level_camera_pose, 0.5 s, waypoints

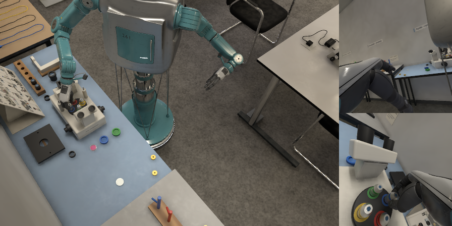R -457 1340 899, 1 100 0, -28 0 -96, 8, tips 12 31 124, 18 63 125, 6 45 69. L 295 1320 1065, -68 67 -28, 21 55 80, 96, tips 15 12 123, 21 -106 124, 4 -106 125. Base. Camera 1471, 5 84 54, 100 -6 0
R386835475501600500472500404008t500500500i500500500m500500500 L574830516432567472521555580096t500500500i500500500m500500500 B500500500

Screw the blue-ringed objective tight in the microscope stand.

R386835475501600500472500404016t503495500i496505500m500500499
